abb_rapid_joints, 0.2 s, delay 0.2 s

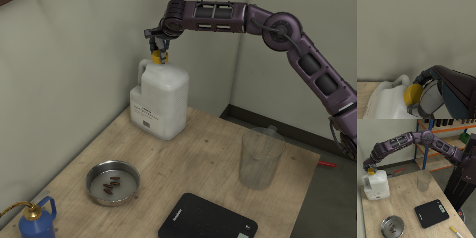R joints -32 134 -14 52 119 -59 62, 430 -648 265, 1 -1 -100, 8 -100 1, 39, tips 7 13 104, 19 63 105, 4 67 105, -11 62 102, -23 61 92. Torso joints 685. Camera 730 388 934, -26 -72 -64, -95 30 6
MoveAbsJ [-32.1,134.2,-14.0,52.2,119.4,-58.9,62.0], vmax, fine, tool0;
g_MoveTo 38.8;
Set_thumb [7.2,13.4,103.9];
Set_index [18.5,62.9,104.9];
Set_middle [4.2,66.7,104.9];
Set_ring [-10.5,62.1,102.3];
Set_little [-23.2,61.1,91.7];
Set_torso [685.2];

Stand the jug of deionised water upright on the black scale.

MoveAbsJ [-41.1,135.9,-12.3,43.4,123.1,-67.1,70.2], vmax, fine, tool0;
g_MoveTo 23.7;
Set_thumb [23.4,47.1,93.1];
Set_index [16.4,47.5,101.2];
Set_middle [2.9,54.1,102.8];
Set_ring [-10.0,55.8,101.3];
Set_little [-23.2,60.9,91.7];
